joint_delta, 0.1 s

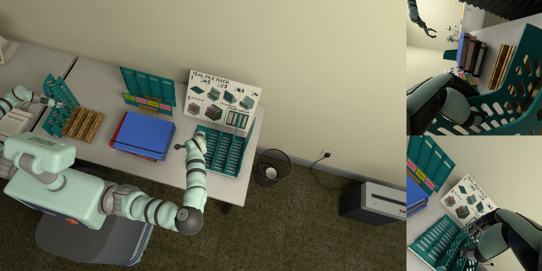R joints 38 126 -39 123 112 -45 41, 394 -419 385, 0 0 -100, 100 0 0, 27, tips 12 20 105, 18 59 105, 3 59 105. L joints 23 77 -34 81 -61 64 39, 471 413 169, 51 -12 -85, 5 99 -11, 27, tips 12 -19 104, 17 -59 105, 4 -59 106. Torso joints 300. Base. Camera -102 -534 1523, 43 8 -90, 29 -95 5

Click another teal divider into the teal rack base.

R500499500500500500500500t500500500i500500500m500500501 L506491495490495497499499t500500500i500500500m500500500 B500500500
